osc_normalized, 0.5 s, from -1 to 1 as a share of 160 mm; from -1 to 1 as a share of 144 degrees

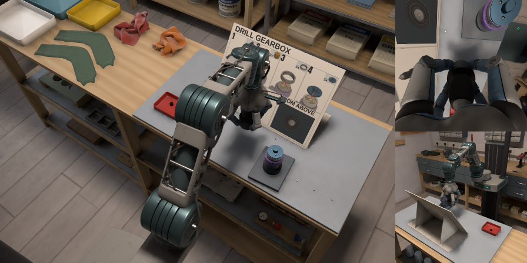R 674 61 142, 1 0 -100, -80 60 -1, 52, tips 0 -35 158, 35 0 157, 0 36 157, -36 0 157. Camera 13 -276 1063, 46 39 -80, 59 -81 -6

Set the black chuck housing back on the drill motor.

[-0.250, -0.603, 0.271, 0.000, 0.000, 0.074, 0.53, 0.000, 0.000, 0.000, 0.000, 0.000, 0.000, 0.000, 0.000, 0.000, 0.000, 0.000, 0.000]
